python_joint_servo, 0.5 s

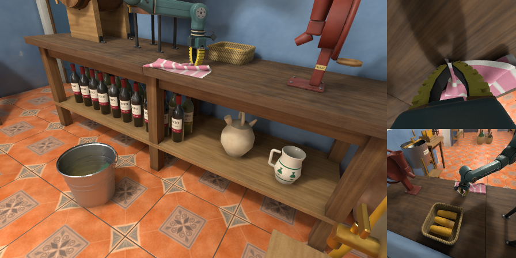R joints -73 -16 20 82 0 -86 -23, 142 262 705, 1 0 -100, 99 11 1, 5. Torso joints 418. Base. Camera 1064 -292 980, -73 45 -51, 49 87 7
arm.servo_j([-1.282, -0.283, 0.354, 1.432, -0.005, -1.500, -0.400])
arm.gripper.move(0.005)
torso.move(0.418)
base.move(0.000, 0.000, 0.000)

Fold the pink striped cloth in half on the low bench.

arm.servo_j([-1.282, -0.282, 0.353, 1.430, -0.005, -1.498, -0.400])
arm.gripper.move(0.006)
